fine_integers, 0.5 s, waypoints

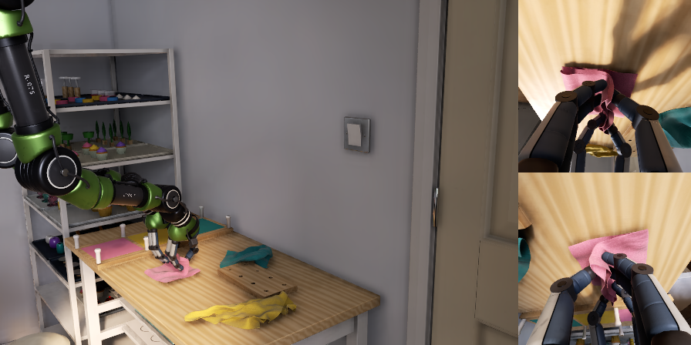R 514 -51 819, 0 26 -97, -100 6 2, 0, tips 0 -8 146, 12 4 148, -12 5 147. L 507 24 817, 0 -26 -97, 100 4 -1, 0, tips 0 9 147, 12 -5 148, -12 -5 148. Base. Camera -134 -1303 1383, 59 78 -21, 80 -60 -3
51401,-5118,81929,-20215,21475,2910,0,0,-792,14612,1152,426,14799,-1152,498,14728,50687,2419,81678,20376,21324,-2778,0,0,856,14651,1152,-497,14821,-1151,-518,14764,0,0,0

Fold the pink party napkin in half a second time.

52418,-5087,82064,-20216,21444,2790,4230,0,-3525,14491,1151,3191,14663,-1151,3001,14622,51757,2506,81822,20377,21331,-2773,4127,0,3460,14525,1152,-2834,14699,-1152,-3276,14654,29,-3,0
